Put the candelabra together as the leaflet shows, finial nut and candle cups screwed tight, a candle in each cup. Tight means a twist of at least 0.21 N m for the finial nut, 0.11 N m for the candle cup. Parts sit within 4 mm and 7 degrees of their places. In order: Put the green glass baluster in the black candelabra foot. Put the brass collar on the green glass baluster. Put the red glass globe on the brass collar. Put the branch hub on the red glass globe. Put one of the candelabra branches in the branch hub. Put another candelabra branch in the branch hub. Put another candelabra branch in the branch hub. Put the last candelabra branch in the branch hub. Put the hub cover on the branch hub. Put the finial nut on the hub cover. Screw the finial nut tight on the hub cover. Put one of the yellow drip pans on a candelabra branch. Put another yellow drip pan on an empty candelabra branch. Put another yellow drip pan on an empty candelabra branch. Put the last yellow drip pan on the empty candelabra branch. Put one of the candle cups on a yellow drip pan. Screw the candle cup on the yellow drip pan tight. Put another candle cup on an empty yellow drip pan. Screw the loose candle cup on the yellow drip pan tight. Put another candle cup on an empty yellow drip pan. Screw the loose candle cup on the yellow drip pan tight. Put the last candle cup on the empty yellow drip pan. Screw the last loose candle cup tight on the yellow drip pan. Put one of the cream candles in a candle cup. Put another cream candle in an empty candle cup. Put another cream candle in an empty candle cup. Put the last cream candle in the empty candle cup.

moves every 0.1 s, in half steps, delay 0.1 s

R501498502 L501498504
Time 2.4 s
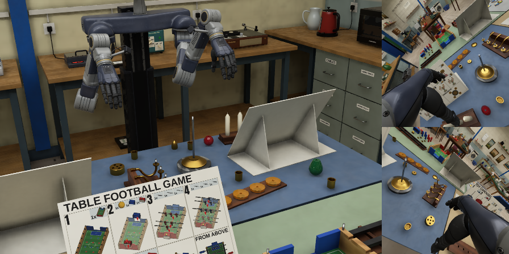C522 R423631644500600500538500407096t515488623i521606624m504606625r487607622l472604602e383646691 L526615674500600500462500593096t515512623i521394624m504394625r487393622l472396602e489630721

L519498499499494503500
L544496491498486505500
L570492486496478506500
L590492484495472508500
L600490482495468508500
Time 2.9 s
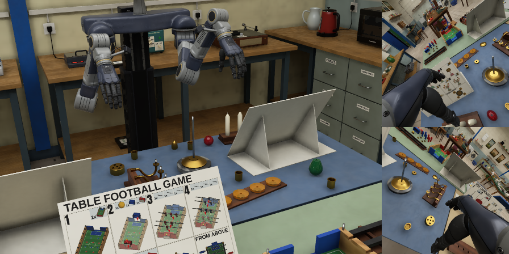C522 R423631644500600500538500407096t515488623i521606624m504606625r487607622l472604602e383646691 L537614672496600498451500587096t515512623i521394624m504394625r487393622l472396602e493627720

L602490482492468507500
L602490482492466507500
L602490482492466507500
L602490480490466506500
L602490480490466506500
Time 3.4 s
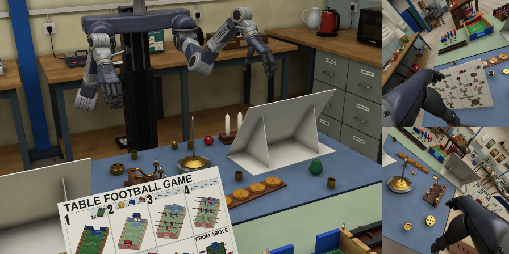C522 R423631644500600500538500407096t515488623i521606624m504606625r487607622l472604602e383646691 L563612666490599491429499570096t515512623i521394624m504394625r487393622l472396602e508618720

L596490482491468505500
L586490484491472504500
L574492486490476502500
L562492489492478501500
L550494491494482500500
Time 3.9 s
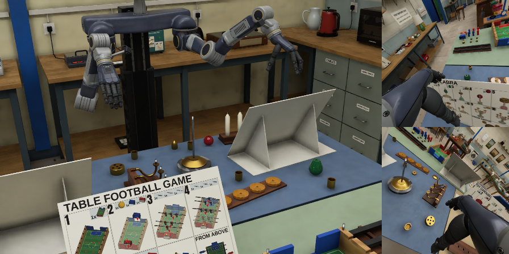C522 R423631644500600500538500407096t515488623i521606624m504606625r487607622l472604602e383646691 L589610660489597480411499546096t515512623i521394624m504394625r487393622l472396602e522606723

L538496494496488500500
L523498498496492500500
hold
hold
hold
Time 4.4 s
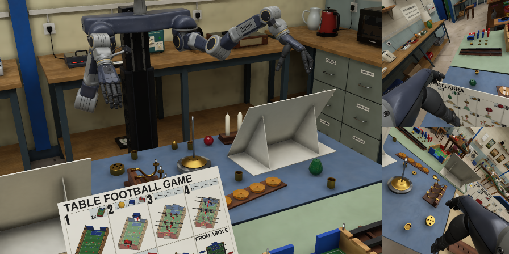C522 R423631644500600500538500407096t515488623i521606624m504606625r487607622l472604602e383646691 L597609658490597476408500539096t515512623i521394624m504394625r487393622l472396602e528600726

hold
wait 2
L498498505
hold
L497498503
L497498503
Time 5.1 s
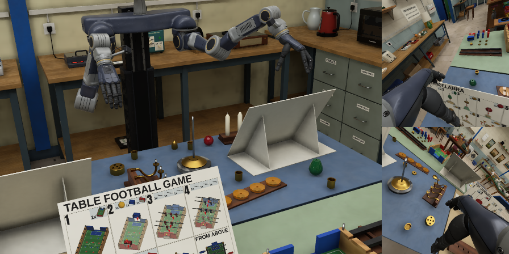C522 R423631644500600500538500407096t515488623i521606624m504606625r487607622l472604602e383646691 L597609658490597476408500539096t515512623i521394624m504394625r487393622l472396602e528601726

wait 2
Rr500498500
Ri501500500m501500500r500475500l501490505
Ri502500500m502500500r501445484l504460505
Ri502500500r502442458l507438483
Rr502463446l506449456
Rr501488463l503477457
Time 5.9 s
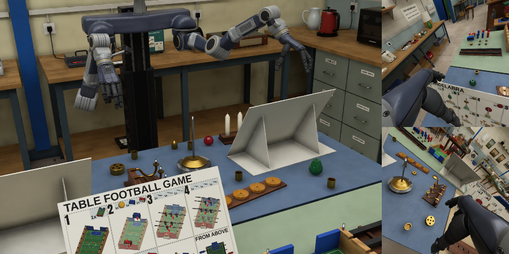C522 R423631644500600500538500407096t515488623i523605624m505606625r488563614l474576610e383646691 L596609658490597476408500539096t515512623i521394624m504394625r487393622l472396602e528601726

Rr501499486l500498475
Rr500501497l500500494
Rr500500499l501500498 L495500508
Rr500500499l501500498 L486502531504504499500
Rl500501497 L477506556507508497500e474544489
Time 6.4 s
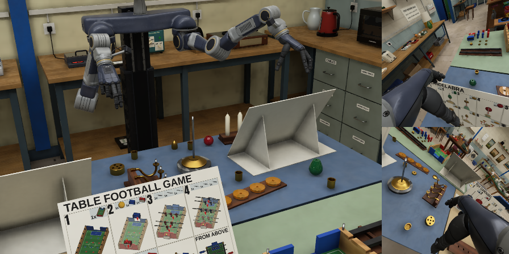C522 R423631644500600500538500407096t515488623i523606624m506606625r490540567l479538562e383646691 L596609659490597476408500539096t515512623i521394624m504394625r487393622l472396602e527601726

Rl500500499 L469518574507508497500e470562488
Rl500501499 L462534584507508497500e467574492
L462544585507510497500e467576498
L465546587507510497500
L467548586508508499500
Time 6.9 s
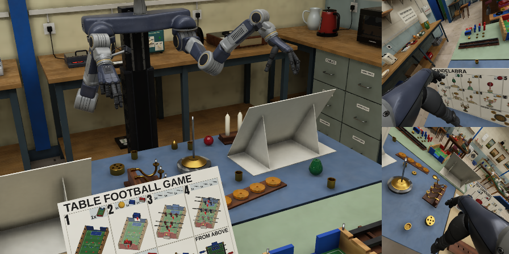C522 R423631644500600500538500407096t515488623i523606624m506606625r490540566l479539560e383646691 L589615676492598482411501545096t515512623i521394624m504394625r487393622l472396602e519619723

L466550584508508499500
L468552583507508497500
L467552581506508498500
L467554581506508498500
L469554581507508497500
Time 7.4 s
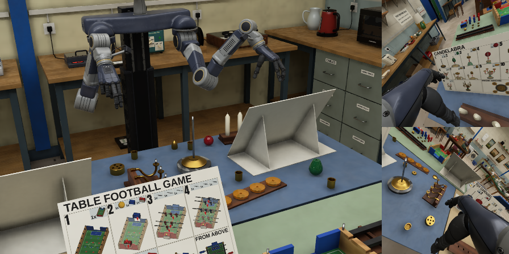C522 R423631644500600500538500407096t515488623i523606624m506606625r490540566l479539559e383646691 L579630700494599488415501552096t515512623i521394624m504394625r487393622l472396602e513638728

L468554583508506499500
L465554582506506500500
L467556580506508498500e475554540
L470556576507508497500e472552543
L470552572506508498500
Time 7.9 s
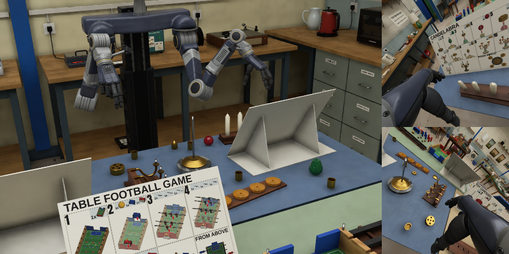C522 R423631644500600500538500407096t515488623i523606624m506606625r490540566l479539559e383646691 L571644720496600493418501557096t515512623i521394624m504394625r487393622l472396602e507655738

L474546566506506498500
L478540554506506498500
L481536544503506497500
L483530534503504497500
L489520526504504499500
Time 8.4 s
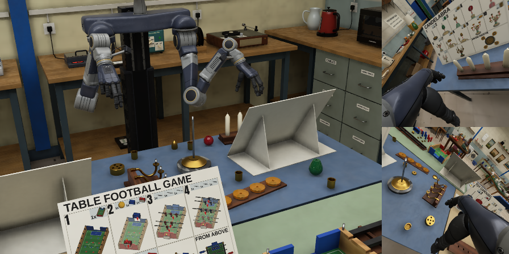C522 R423631644500600500538500407096t515488623i523606624m506606625r490540566l479539559e383646691 L563658739499600498422501563096t515512623i521394624m504394625r487393622l472396602e500667751

L495510515
hold
hold
hold
hold
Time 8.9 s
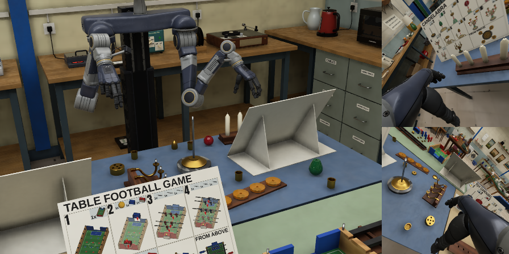C522 R423631644500600500538500407096t515488623i523606624m506606625r490540566l479539559e383646691 L562661742500600500423500564096t515512623i521394624m504394625r487393622l472396602e498669755

hold
R501494502497500499500
R504486499494498500500e481486495
R509478495491496499500e460472490
R510474494491496499500e444458488
R511476496491496499500e434450491
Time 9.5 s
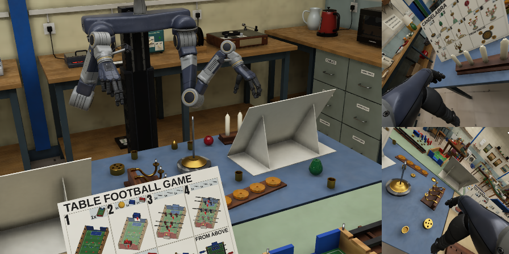C522 R424628643500600496539496408096t515488623i523606624m506606625r490540566l479539559e379643690 L562661742500600500423500564096t515512623i521394624m504394625r487393622l472396602e498669755

R506486500494496500500e424444497
R501500504500498500500e420440505 L499500503
R494514507506502500500e425440512
R488522509510504498500e434446517
R485524510510504498500e447456518
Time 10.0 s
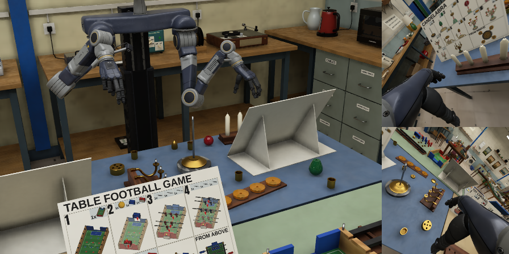C522 R425628642499600495540496408096t515488623i523606624m506606625r490540566l479539559e359627689 L562661742500600500423500564096t515512623i521394624m504394625r487393622l472396602e498669755

R486518508508504499500e466468513
R491510505e484486508
R497502503502502499500e494494502
hold
R501498502
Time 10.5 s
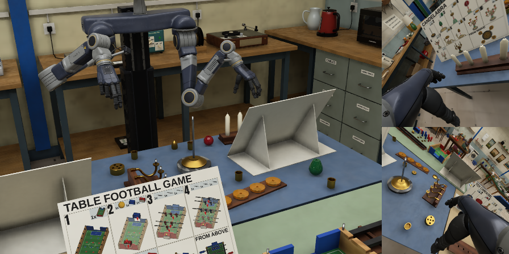C522 R423631644500600500538500407096t515488623i523606624m506606625r490540566l479539559e350620693 L562661742500600500423500564096t515512623i521394624m504394625r487393622l472396602e498669755

hold
hold
hold
R500498504
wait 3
R499492503e502494499 L501494502e497492499
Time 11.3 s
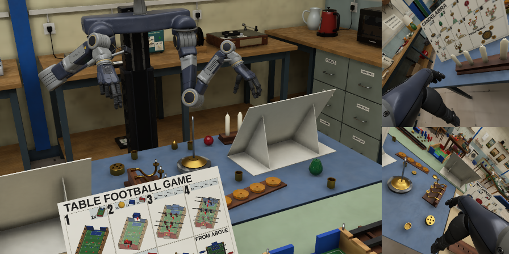C522 R423631644500600501537501407096t515488623i523606624m506606625r490540566l479539559e350620693 L562661742500600500423500564096t515512623i521394624m504394625r487393622l472396602e498669755

R499480503e502482499 L501480502e497480499
R501466502e502468499 L499466503e497466499
R501454504e501458497 L499456503e500458496
R501446504e503452497 L501448502e507454491
R501450502e503454497 L501450502e506454493
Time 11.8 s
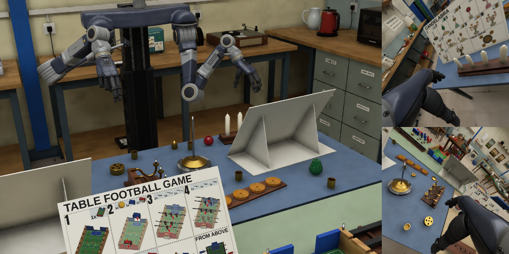C522 R423623644500600501537501407096t515488623i523606624m506606625r490540566l479539559e350613692 L562652742500600500423500564096t515512623i521394624m504394625r487393622l472396602e499663754

R501456502e502458499 L501458502e499458498
R499458503e502460499 L499460503e500460500
R499460503e500462500 L499460503e500460500
R499460503e500462500 L501460502e500460500
R501462502e502462499 L501462502e498462501
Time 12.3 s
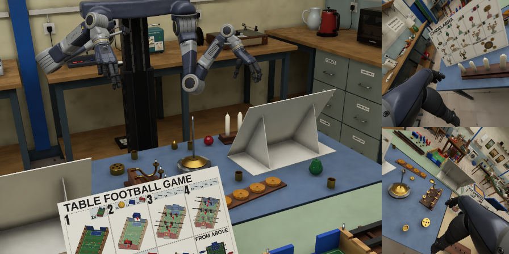C522 R423611644500600501538501407096t515488623i523606624m506606625r490540566l479539559e350601692 L562640742500600500423500564096t515512623i521394624m504394625r487393622l472396602e499651753

R501462502e502462499 L500462504e499462503
R501464502e501464502 L500466504e494464507
R500474504e499472503 L501476502e489472511
hold
hold
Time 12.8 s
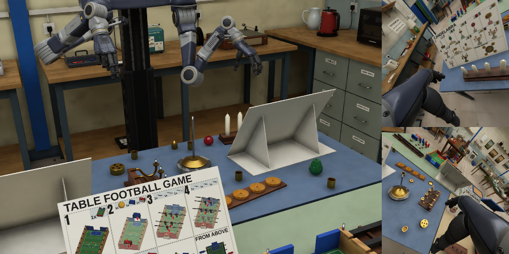C522 R423602644500600501537500407096t515488623i523606624m506606625r490540566l479539559e350592693 L562632742500600500423500564096t515512623i521394624m504394625r487393622l472396602e498641754

hold
hold
hold
hold
B504500502
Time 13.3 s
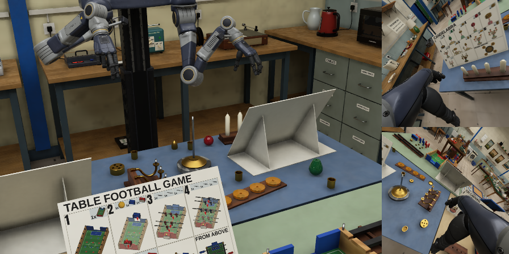C522 R423602644500600501537501407096t515488623i523606624m506606625r490540566l479539559e350592693 L562632742500600500423500564096t515512623i521394624m504394625r487393622l472396602e498641755

B510500506
B517500509
B524500512
B530500516
L502500499 B536500519
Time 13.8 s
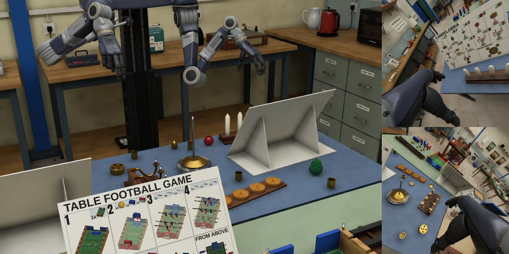C522 R431602636500600500540500409096t515488623i523606624m506606625r490540566l479539559e355592684 L566632738500600500421500562096t515512623i521394624m504394625r487393622l472396602e502641750

B541501522
B545501524
B548501526
B552501528
B555501530
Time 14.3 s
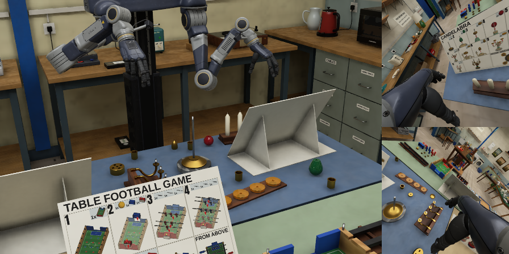C522 R455602614500600501549501413096t515488623i523606624m506606625r490540566l479539559e374592657 L581632728500600500416500554096t515512623i521394624m504394625r487393622l472396602e514641735

B556501530
B557501531
B557501531
B556501530
B555501529
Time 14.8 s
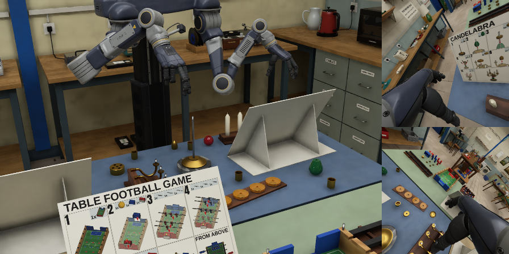C522 R489603589500600501559501419096t515488623i523606624m506606625r490540566l479539559e403592622 L600632717500600500410500544096t515512623i521394624m504394625r487393622l472396602e533641716

B553501528
B549501527
B545501525
B541501522
B536500519
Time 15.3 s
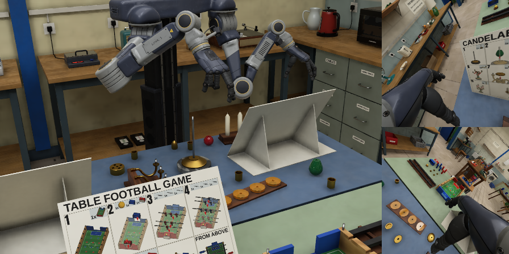C522 R518603572500600501566501425096t515488623i523606624m506606625r490540566l479539559e433591595 L617632710500600500406500535096t515512623i521394624m504394625r487393622l472396602e552641702

B530500516
B524500513
B517500509
B510500506
hold
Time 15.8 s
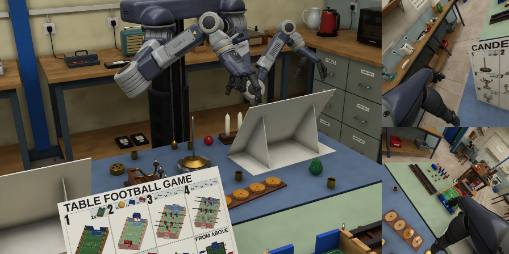C522 R537603563500600501570501429096t515488623i523606624m506606625r490540566l479539559e450591581 L628632706500600500405500530096t515512623i521394624m504394625r487393622l472396602e564641694

hold
hold
hold
hold
hold
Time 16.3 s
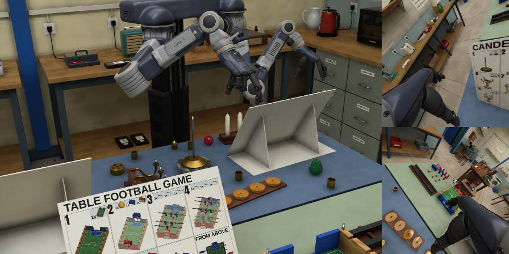C522 R537602563500600500570500429096t515488623i523606624m506606625r490540566l479539559e451591580 L627632707500600500404500530096t515512623i521394624m504394625r487393622l472396602e564641694

hold
hold
hold
R521490515506496493500t500508501i500489501m500492500
R546484529513490489500t500512501i500485501m500488500
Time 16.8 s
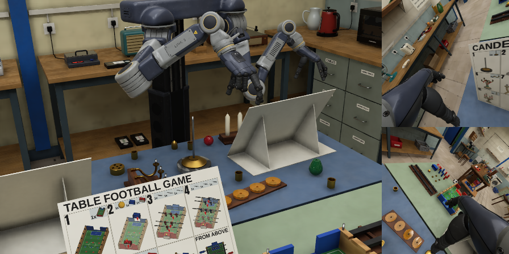C522 R538602563500600501571501429096t515488623i523605624m506606625r490540566l479539559e451592580 L628632707500600500404500530096t515512623i521394624m504394625r487393622l472396602e564641694

R567490540516488485500t500512501m500488500
R582502550516488485500t500505500m500495500e552514495
R586512555516488485500t500504500m500495500e553518499
R584520555516488485500t500507500i500497500m500497500r500500499e553524503
R581526552516488485500t500502500i501500500r500500499e552530508
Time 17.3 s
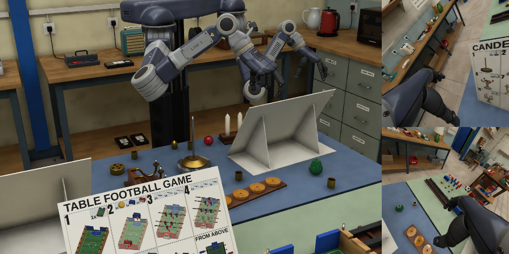C522 R556602574511598515578501437076t515501624i523591625m506593625r490540566l479539559e464594579 L628632707500600500404500530096t515512623i521394624m504394625r487393622l472396602e564641694

R578532551516488487500r501500500e551532510
R576540547516490487500i500501500r500500501e546534514
R576546546515490488500
R571554543515490488500
R566560543513492490500
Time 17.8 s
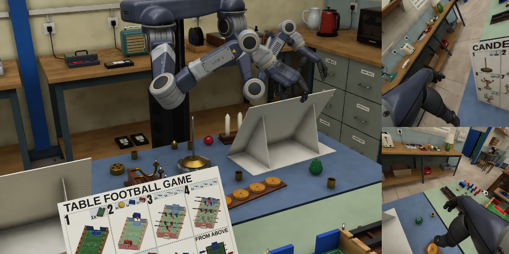C522 R581613590520592533585501447072t515503624i524590625m506591625r490540566l479539559e478603582 L628632707500600500404500530096t515512623i521394624m504394625r487393622l472396602e564641694

R563566540513492490500
R560570539513492490500
R556576534512492491500e528536528
R553580531512492491500e526532528
R547586527510494494500e525534531
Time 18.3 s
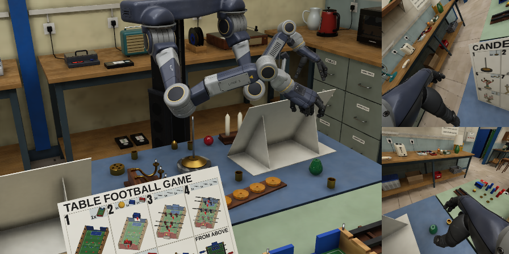C522 R598633601524585547589500454072t515503624i523590625m506591625r490540566l479540559e487614589 L628632707500600500404500530096t515512623i521394624m504394625r487393622l472396602e564641694

R539590523510496494500e524534534
R533592519509496495500e522532534
R528594517509496495500e522528534
R520592514507496495500
R514584509505498496500
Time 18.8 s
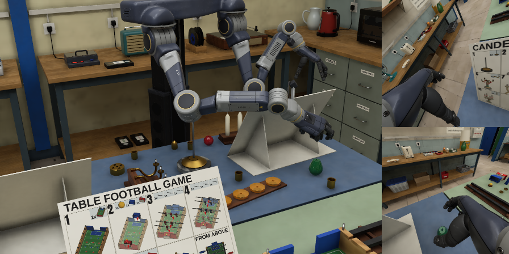C522 R609658607524579556591501459072t515503624i523590625m506591625r490540566l479540559e494622598 L628632707500600500404500530096t515512623i521394624m504394625r487393622l472396602e564641694

R509572507503498497500
R506558504503498497500
R503546503
R501534502
R499518503
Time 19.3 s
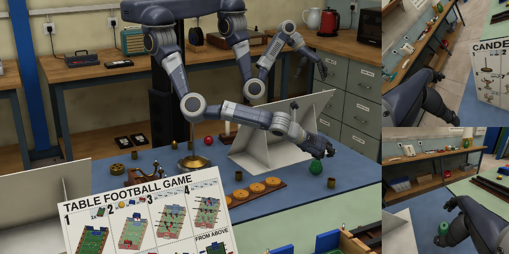C522 R612675608525577559592500461072t515503624i523590625m506591625r490540566l479540559e499627606 L628632707500600500404500530096t515512623i521394624m504394625r487393622l472396602e564641694

R496506501500500500500
hold
hold
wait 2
R500522500
R502546499
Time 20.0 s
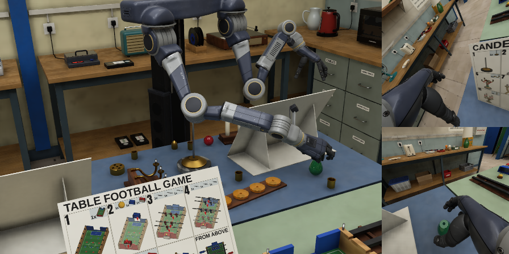C522 R612677608525577559592500461072t515503624i523590625m506591625r490540566l479540559e499628607 L628632707500600500404500530096t515512623i521394624m504394625r487393622l472396602e564641694

R500554500
R498548501
R498538501
R498528501
R498514501
